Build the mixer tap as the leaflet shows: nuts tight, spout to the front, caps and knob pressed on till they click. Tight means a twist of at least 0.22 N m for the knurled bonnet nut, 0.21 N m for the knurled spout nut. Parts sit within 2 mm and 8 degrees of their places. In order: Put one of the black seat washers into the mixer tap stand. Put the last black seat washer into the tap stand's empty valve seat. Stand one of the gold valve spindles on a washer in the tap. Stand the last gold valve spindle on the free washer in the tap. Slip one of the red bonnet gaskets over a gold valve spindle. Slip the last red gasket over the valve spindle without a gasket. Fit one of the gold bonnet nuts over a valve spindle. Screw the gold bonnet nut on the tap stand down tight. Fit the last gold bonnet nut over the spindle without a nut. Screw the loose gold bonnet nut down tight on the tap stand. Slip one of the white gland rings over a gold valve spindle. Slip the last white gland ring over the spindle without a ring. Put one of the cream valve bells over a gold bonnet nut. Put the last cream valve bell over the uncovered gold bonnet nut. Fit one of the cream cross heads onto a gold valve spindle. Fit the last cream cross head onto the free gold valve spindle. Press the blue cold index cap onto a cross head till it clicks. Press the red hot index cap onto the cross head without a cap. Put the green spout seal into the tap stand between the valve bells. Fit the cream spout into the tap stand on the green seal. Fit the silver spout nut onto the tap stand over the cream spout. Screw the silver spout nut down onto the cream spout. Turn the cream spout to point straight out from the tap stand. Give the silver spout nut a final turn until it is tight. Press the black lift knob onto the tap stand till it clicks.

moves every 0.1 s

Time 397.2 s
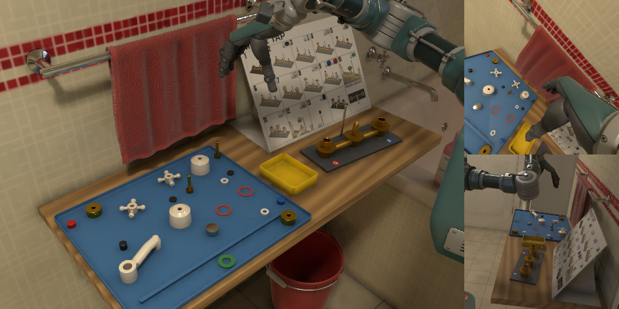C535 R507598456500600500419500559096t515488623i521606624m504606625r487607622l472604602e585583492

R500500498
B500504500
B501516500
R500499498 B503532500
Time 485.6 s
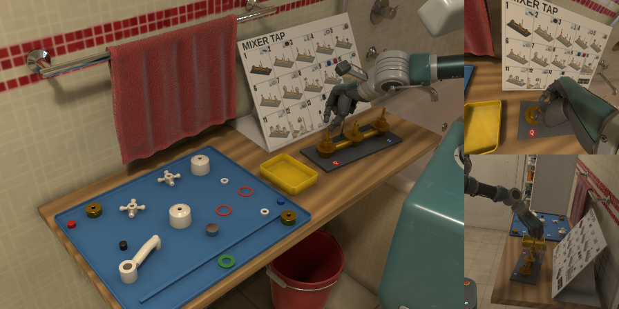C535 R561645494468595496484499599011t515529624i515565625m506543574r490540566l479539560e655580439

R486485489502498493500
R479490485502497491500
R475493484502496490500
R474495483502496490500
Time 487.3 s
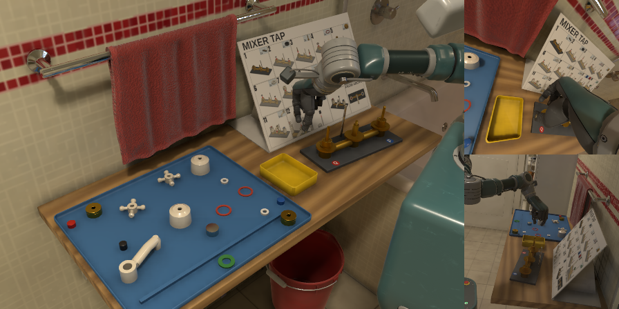C535 R542638481500600500473500596014t515527625i515568626m506543574r490540566l479539560e632592457

Rt499472501i499526501
Rt500466499i500533497
Rt501472497i501525496
Rt501484497
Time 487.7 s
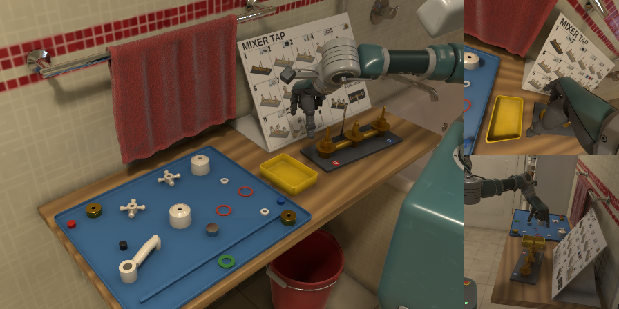C535 R542638481500600500473500596067t515492624i515603624m506544574r490540566l479539560e632592457

hold
hold
R497501497500499499500t499500500
R494503495t500502501i500498501
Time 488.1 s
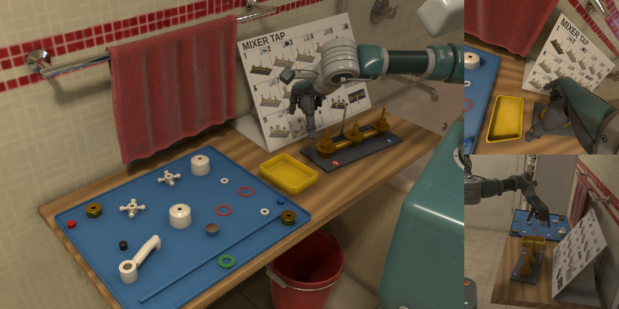C535 R541638481500600500472500596071t515488623i515605624m506544574r490540566l479539560e632592458

R489507491500498500500t500503501i500497501l500500499
R485511488500498500500t500507502i500493502m500500498r500500498l500500498
R480514484500497500500t500503501i500497501m500500501r499500500l500501500e483506508
R474517482500496500500t500505500i500494500m500500501l500500501
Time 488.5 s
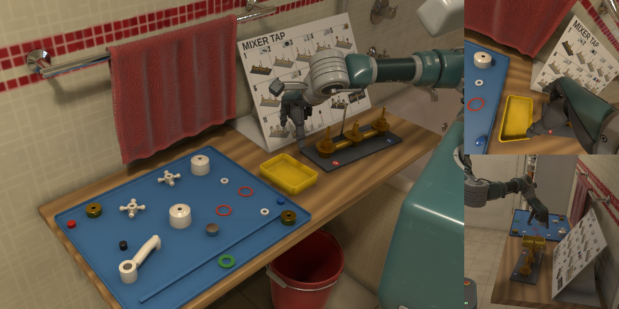C535 R534643476500600500469500595062t515493625i515598626m506543574r490540565l479539559e626595460

R471518480500495501500i500495499r500500501l500500501
R470521479500495500500t500505499i500492498r500500501
R470520479501496500500t500508499i500494496
R471520479501496500500t500510496i500494494
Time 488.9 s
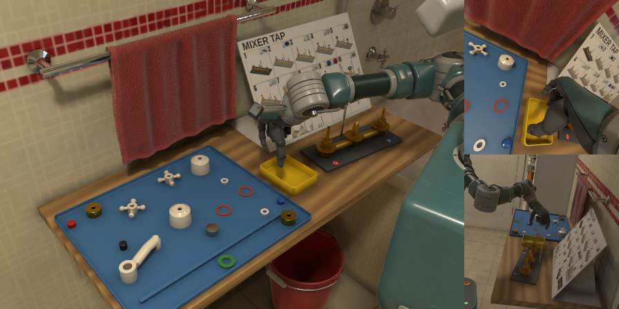C535 R522652468500600500463500593049t515501624i516588623m506544574r490540566l479539560e614601464

R472520480500496500500t500512489i500495492
R473519481500495500500i499496492
R476521482500496500500t500506489i500496492
R480522484500497501500t500505492i500496493
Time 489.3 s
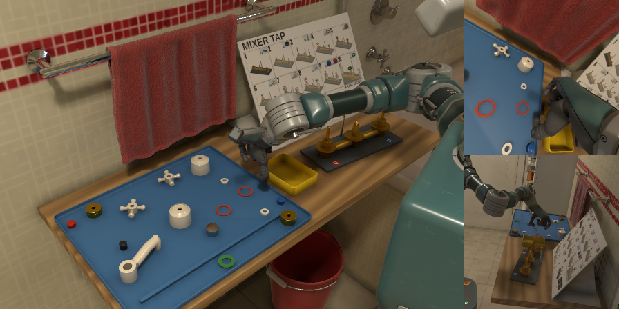C535 R511660461501600500457500590035t516513611i515581613m506544574r490540566l479539560e602608465

R488523489500498501500t500504494i501496494
R496522494t500502499i500498501m500500499r500500499
R500517498t500505499i500496500m500500497r500500497l500500498
R501511499t500501500i500499499m501500500r501500500l501500500
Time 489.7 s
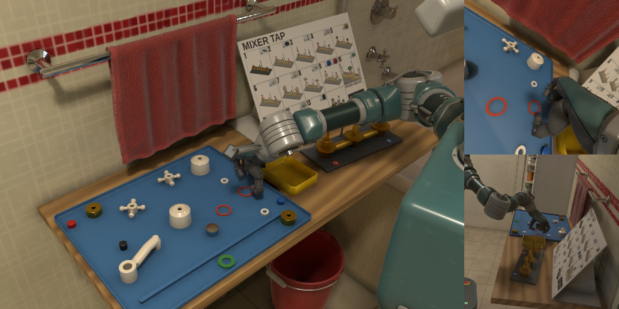C535 R509668459500600500456500590028t516518608i516577611m506544573r490540564l479539559e599612464

Rt500502499i500497497m500500499r500500499l500500499
Rt500502499i500497498m500500497r500500497l501500497
Rt501504498i501496497r500500497l501500497
Rt500498499i500502499m500500502r500500502l500500502
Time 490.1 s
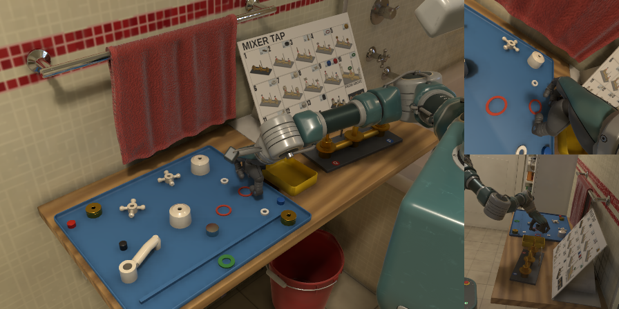C535 R509669459500600500456500590023t516521606i517573607m506544570r490540562l479539556e599612464

Rr500500502l500500502
Rt500496501r500500502
Rr500500501l500500501
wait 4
R500501498
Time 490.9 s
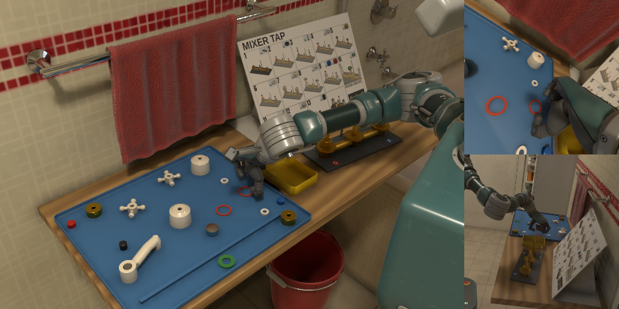C535 R509669459500600500456500590029t516516607i516577607m506544574r490540566l479539560e599612464

R500503498
R500506498
R500508498
R500510498
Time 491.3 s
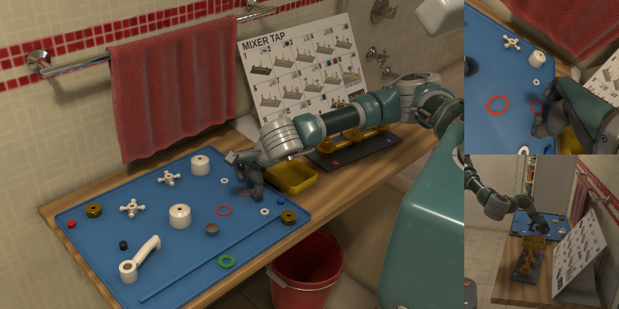C535 R509671459500600500456500590029t516516607i516577607m506544574r490540566l479539560e599613464

R500509498
R500507499
R500504499
hold
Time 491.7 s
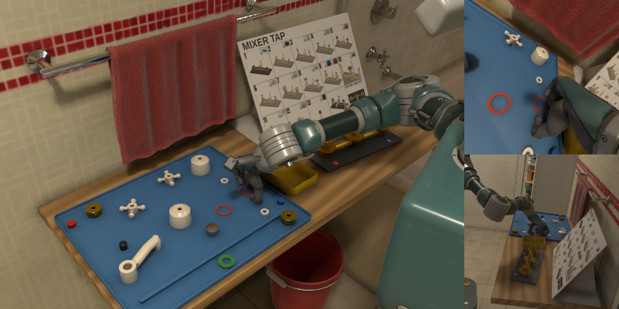C535 R509674459500600500456500590029t516516607i516577607m506544574r490540566l479539560e599614464

Rt499500500
hold
hold
R501501499t501506499i500495500
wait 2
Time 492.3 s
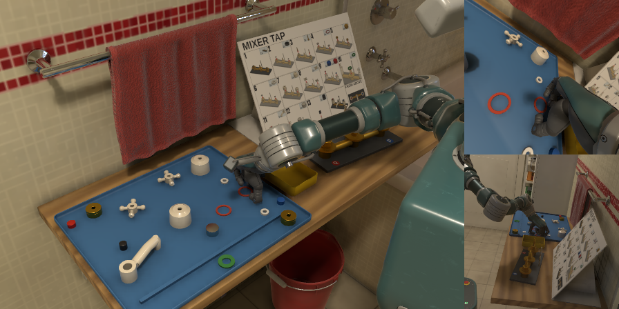C535 R509675459500600500456500590023t516521606i516574607m506544574r490540566l479539560e599614464

Ri501496500
Ri500496501
Rt500499501i500496501
Rt499496501i500496501
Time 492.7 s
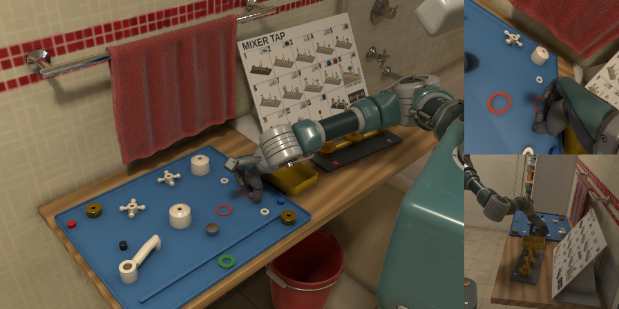C535 R509675459500600500456500590019t517523606i517570607m506544574r490540566l479539560e599614464

Rt500496500i501496500
Ri501495500
Ri500495500
Ri500498500
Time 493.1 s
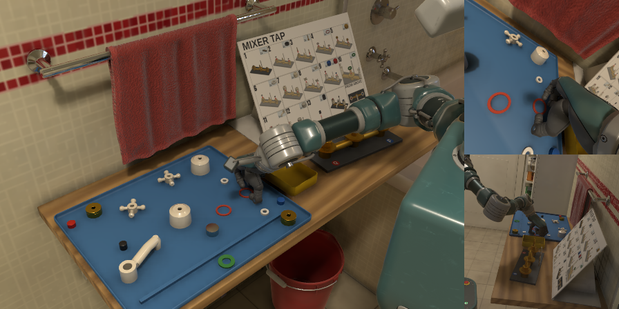C535 R509675459500600500456500590020t517519606i518565607m506544574r490540566l479539560e599614464

Rt500502500l500500499
Rt500504500i500498499m500500497r500500497l501500497
hold
R500499499t500504499i501497499m500500497r500500497
R500495499t500503499i501496499m500500497r500500497l500500497
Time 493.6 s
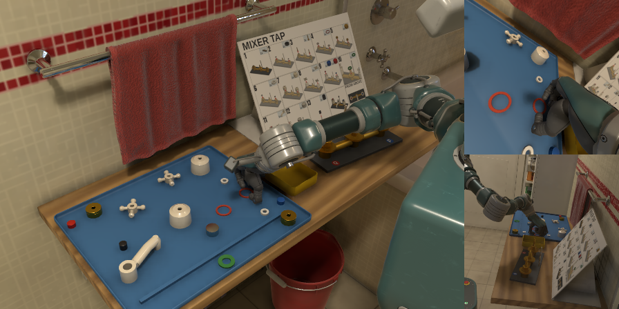C535 R509674458500600500456500590019t517521607i517566608m506544571r490540563l479539557e599614464

R500492499m500500497
R500489499
R500489499m500500497r500501498l500501498
R500488499
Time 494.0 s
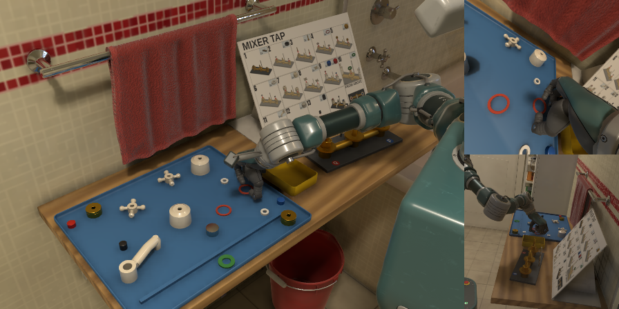C535 R509671459500600500456500590019t517521607i518566608m506544568r491540560l479539554e599613464

R500489499
R500489499m500501498r499501498l500501499
R500492499
R500495499
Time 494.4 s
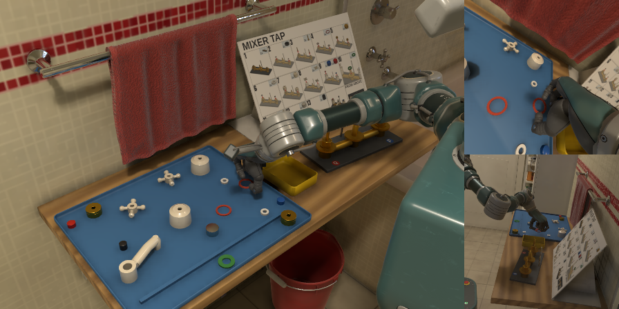C535 R509667459500600500456500590019t517521607i518566608m506545565r490541558l478541553e599612464

hold
hold
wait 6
R500495498
R500490499
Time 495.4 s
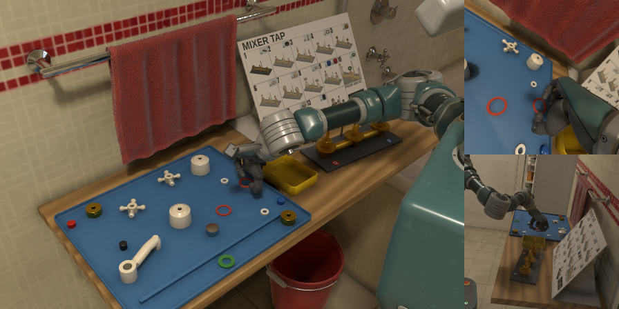C535 R509666459500600500456500590019t517521607i518566608m506545565r490541558l478541552e599612464

R501482499
R502475500
R506471504500501500500
R512473508500502500500
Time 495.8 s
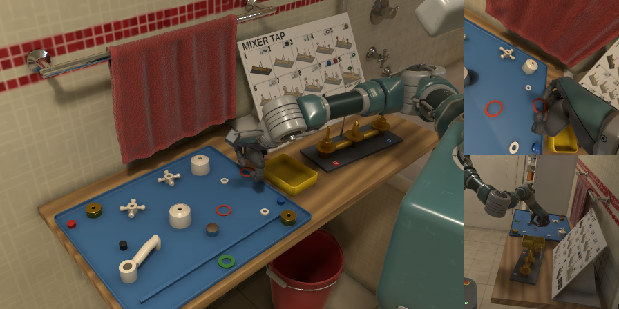C535 R510658459500600500457500590019t517522607i518566608m506545565r490541558l478541552e600608465

R523480515500504500500
R531487519500506500500
R535489523500507500500
R536489524500506499500
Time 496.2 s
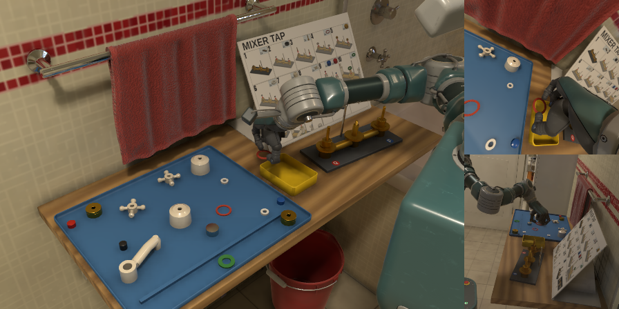C535 R521651467500600500463500593019t517522607i518566608m506545565r490541558l478541552e612602464

R535489524500506499500
R535490523500506500500
R535491522500507500500
R536491522501507500500
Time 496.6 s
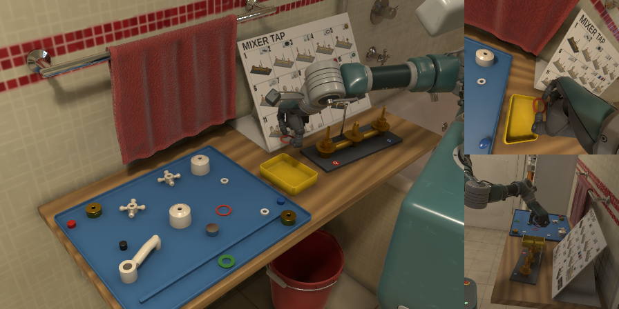C535 R536647477500600500472500596019t517522607i518566608m506545565r490541558l478541552e626596460

R535490523501506500500
R535491525500506500500
R537494524500506500500
R538498522501505501500
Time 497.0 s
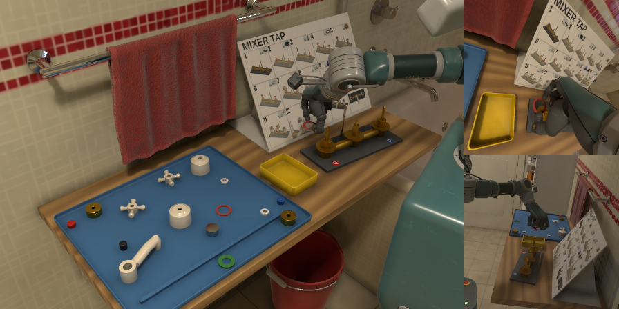C535 R550644487500600500480500598019t517522607i518566608m506545565r490541558l478541552e639589454

R535503519502504502500
R529508516502503502500
R517515510
R507520504
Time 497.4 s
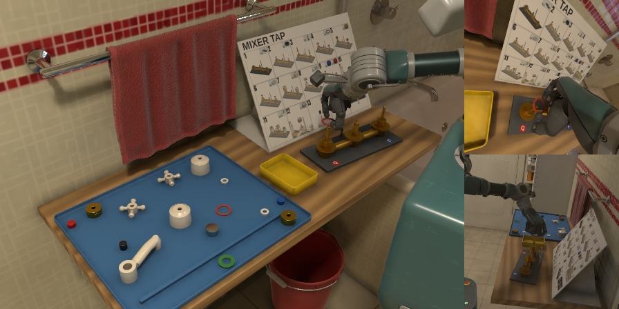C535 R562647494497600502484498599019t517522607i518566608m506545565r490541558l478541552e647584447

R501518500
R500513499t499501499i501495498r500501500
R500506499
hold
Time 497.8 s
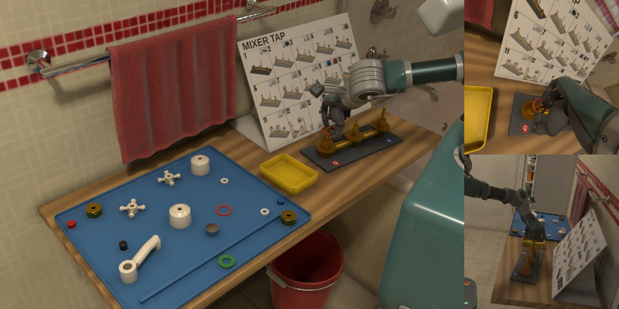C535 R562653495498600502484498599019t516521607i518566608m506545565r490542558l478541552e646584448

hold
hold
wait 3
R500498499
hold
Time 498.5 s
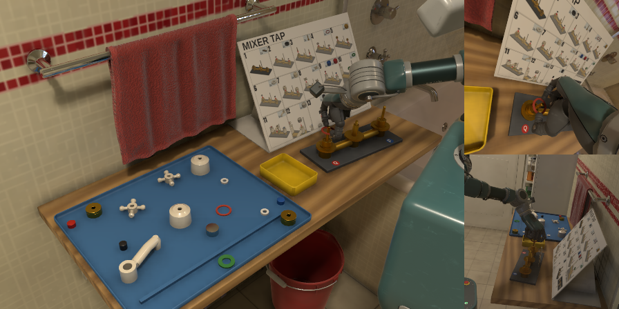C535 R562653495498600502484498599019t516521607i518566608m506545565r490542558l478541552e646585448

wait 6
R500499498500500501500
R500500498
R501501499
R501503499
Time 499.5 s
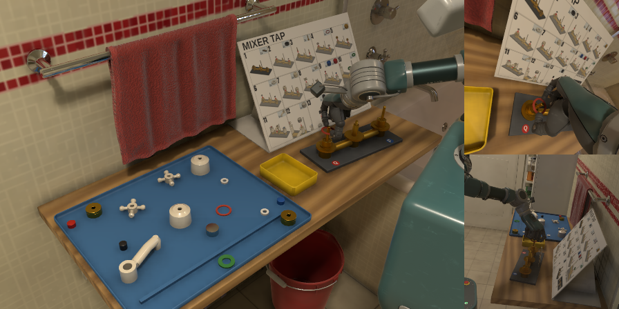C535 R562653495497600502484498599019t516521607i518566608m506545565r490542558l478541552e646584448

R502505500
R501507499
R501509499
R500509499
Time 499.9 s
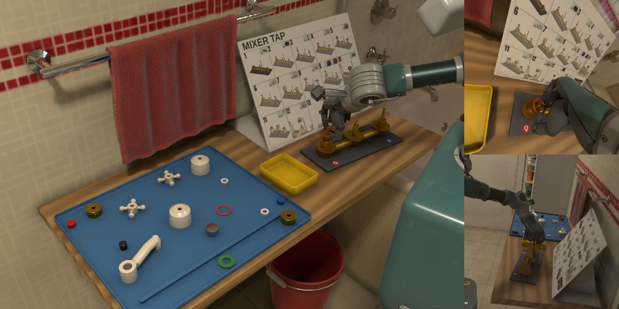C535 R563656495497600502484498599019t516521607i518566608m506545565r490542558l478541552e646585448

R500508499
R500506498
R500505498
hold
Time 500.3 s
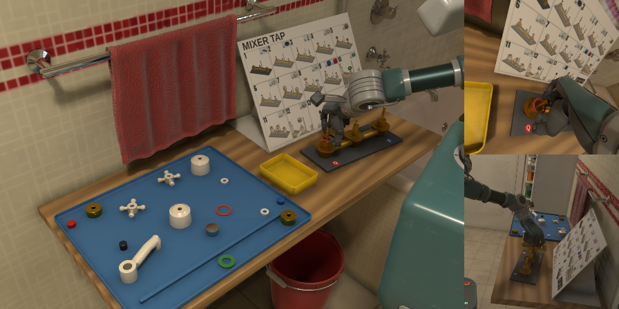C535 R563659495497600502484498599019t516521607i518566608m506545565r490542558l478541552e645585449

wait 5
R500500499
hold
hold
R499500498
hold
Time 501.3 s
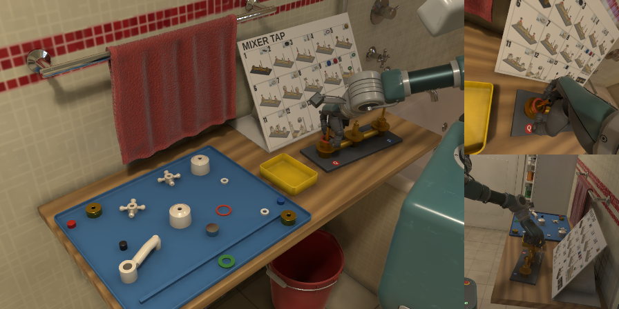C535 R563660495497600502484498599019t516521607i518566608m506545565r490542558l478541552e645585449

R499501498
R500502499
R500502499
R500503499
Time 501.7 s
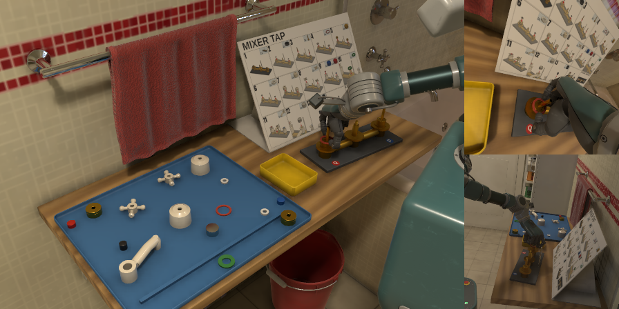C535 R562660495497600502484497599019t516521607i518566608m506545565r490542558l478541552e645586449

R501503499
R501504498
hold
hold
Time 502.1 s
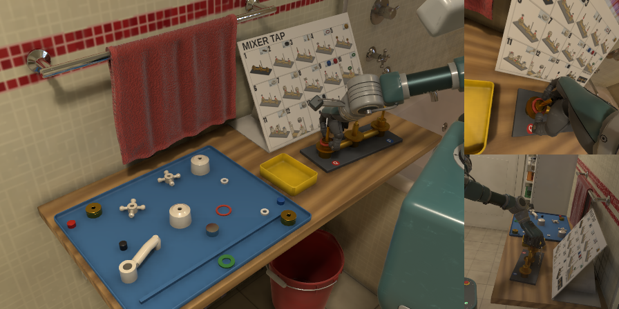C535 R562662495497600502484498599019t516521607i518566608m506545565r490542558l478541552e644586449

hold
hold
R500499499
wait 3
R500500498
R500501498
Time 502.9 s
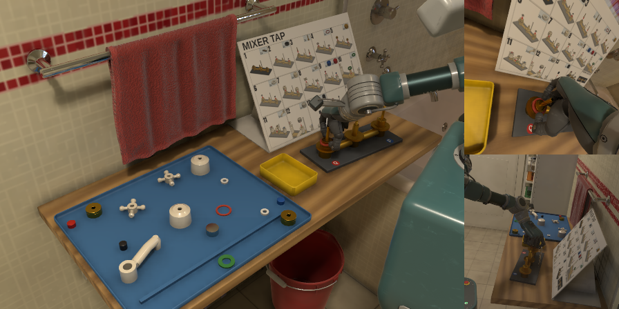C535 R562662495497600502484498599019t516521607i518566608m506545565r490542558l478541552e644586449

R500502498
R500502499
R500502499
Rt501502499
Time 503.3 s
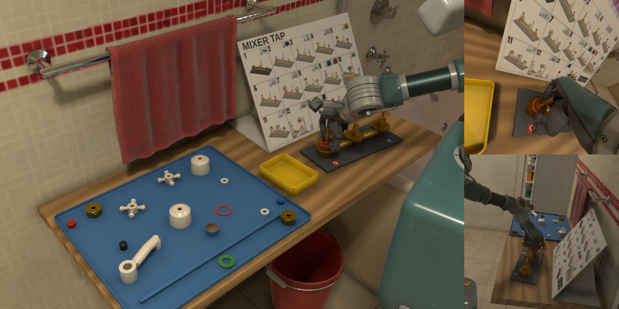C535 R562663495497600502484498599019t516521607i518566608m506545565r490542558l478541552e644586450

R500500498
hold
hold
Rt500501500i500497499
Rt500499500i500499500
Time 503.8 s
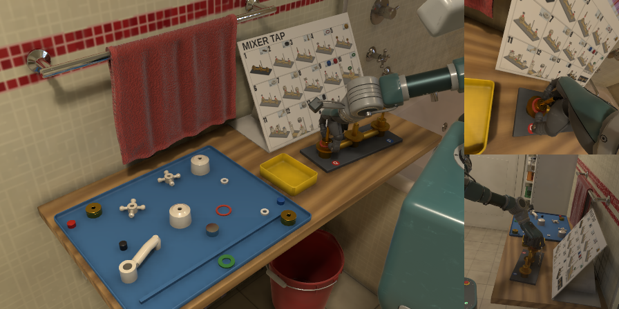C535 R562663495497600502484498599019t517522607i518566608m506545565r490542558l478541552e644586450

Ri500501500
Rt500498500i500502500
Rt500497500i500503500
Rt499495500i499507499m500500502r500499502l500500501
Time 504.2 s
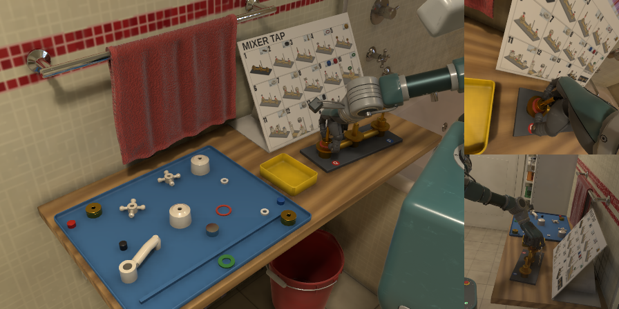C535 R562663495497600502484498599022t517520607i518568608m506545565r490542558l478541552e644586450

Ri499508499m500499505r500498503l501498503
Rt500499500m500499507r500498504l501497503
Ri499503500r500498503l501498503
Rm500500504r500499503
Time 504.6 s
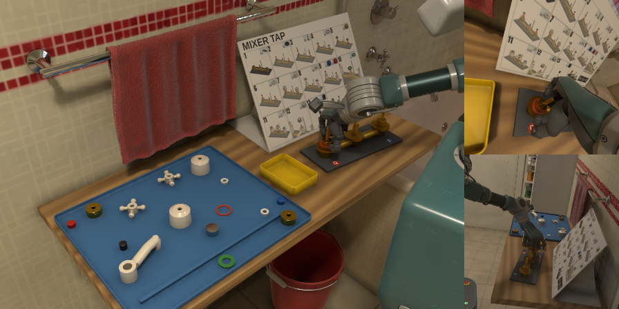C535 R562663495497600502484498599028t516517607i517576607m506544571r490540562l479538556e644586450

Rm500500503l500500502
Rr500500502
Rr500500502
Rl500500501
Rr500501501
Rr500501501l500501501
Rl500501501
hold
Rl500500501
hold
R500498499
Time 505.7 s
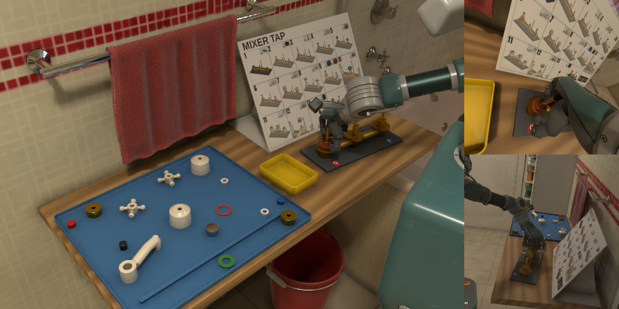C535 R562663495497600502484498599028t516517607i516576607m506544574r490540566l479539559e644586450

R500494499
R500488499
R500480499e506500496
R501472499
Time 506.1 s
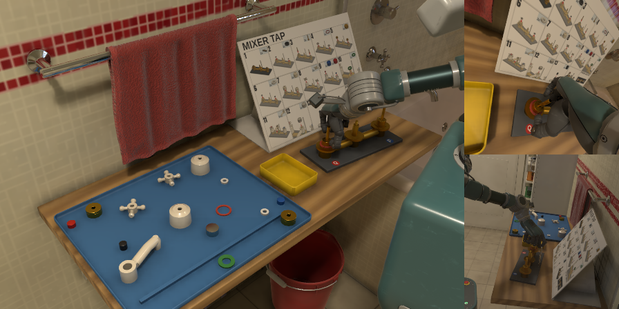C535 R562659495497600502484498599028t516517607i516576607m506544574r490540566l479539560e645586449

R501464498
R498464496
R492468492
R483480485500499499500
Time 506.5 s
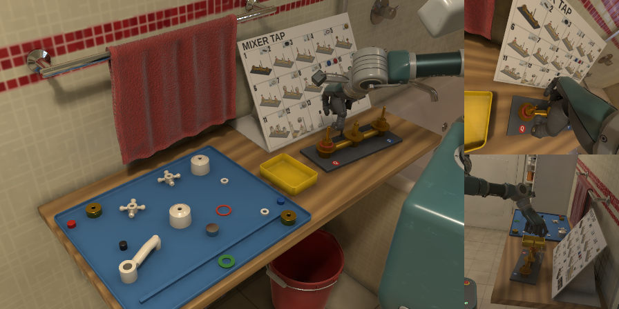C535 R561645494497600502484497599028t516517607i516576607m506544574r490540566l479539560e647585447

R473494478500498499500
R467504473500498499500
R464508470499498499500
R464507469500498500500
